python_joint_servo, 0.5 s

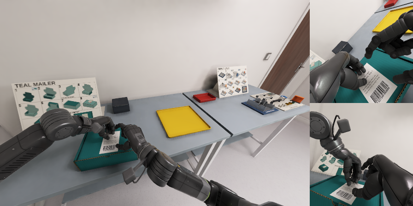R joints 24 21 -44 137 -15 -55 66, 438 10 148, 60 60 -53, 70 -7 71, 38, tips 15 10 124, 15 84 125, 7 43 74, -10 41 66, -22 39 60. L joints 73 37 -61 111 60 -70 37, 500 48 105, 3 -18 -98, -83 54 -12, 13, tips 11 -30 126, 21 -58 125, 4 -59 125, -13 -59 122, -27 -61 109. Torso joints 255. Base. Head -20 29. Camera 116 -30 505, 79 -30 -54, -34 -94 3
right.servo_j([0.416, 0.370, -0.759, 2.396, -0.260, -0.961, 1.148])
right.gripper.move(0.038)
right.move_thumb(0.015, 0.010, 0.124)
right.move_index(0.015, 0.084, 0.125)
right.move_middle(0.007, 0.043, 0.074)
right.move_ring(-0.010, 0.041, 0.066)
right.move_little(-0.022, 0.039, 0.060)
left.servo_j([1.274, 0.647, -1.068, 1.937, 1.046, -1.217, 0.647])
left.gripper.move(0.013)
left.move_thumb(0.011, -0.030, 0.126)
left.move_index(0.021, -0.058, 0.125)
left.move_middle(0.004, -0.059, 0.125)
left.move_ring(-0.013, -0.059, 0.122)
left.move_little(-0.027, -0.061, 0.109)
torso.move(0.255)
base.move(0.000, 0.000, 0.000)
head.move(-0.348, 0.502)

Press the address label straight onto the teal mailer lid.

right.servo_j([0.499, 0.686, -0.533, 2.410, 0.098, -0.847, 1.211])
right.gripper.move(0.041)
right.move_thumb(0.015, 0.009, 0.125)
right.move_index(0.015, 0.085, 0.125)
right.move_ring(-0.010, 0.040, 0.065)
right.move_little(-0.021, 0.039, 0.060)
left.servo_j([1.233, 0.678, -1.079, 2.028, 1.001, -1.219, 0.706])
left.gripper.move(0.009)
left.move_thumb(0.015, -0.035, 0.125)
left.move_index(0.021, -0.059, 0.125)
